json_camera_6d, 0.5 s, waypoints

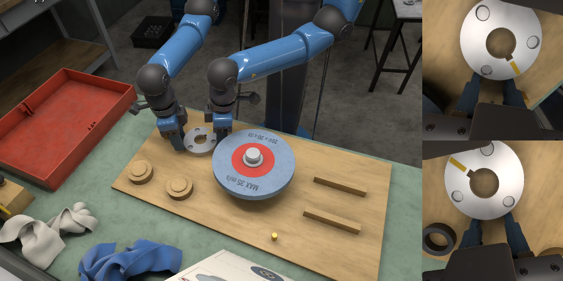R -91 -1 860, 20 63 75, 2 76 -65, 37. L 29 -9 856, 1 64 76, -3 -76 64, 37. Base. Camera 1526, -10 -64 -76
{"right": {"position": [-0.091, -0.001, 0.860], "rotation": [0.980, -0.146, -0.136, 0.023, 0.761, -0.649], "gripper": 0.037}, "left": {"position": [0.029, -0.009, 0.856], "rotation": [-1.000, 0.028, -0.014, -0.031, -0.764, 0.644], "gripper": 0.037}, "base": [0.000, 0.000, 0.000]}

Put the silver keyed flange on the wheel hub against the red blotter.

{"right": {"position": [-0.090, -0.043, 0.804], "rotation": [0.973, -0.199, -0.120, 0.074, 0.755, -0.652], "gripper": 0.036}, "left": {"position": [0.018, -0.056, 0.800], "rotation": [-0.997, 0.042, -0.065, -0.074, -0.757, 0.650], "gripper": 0.036}, "base": [0.000, 0.000, 0.000]}
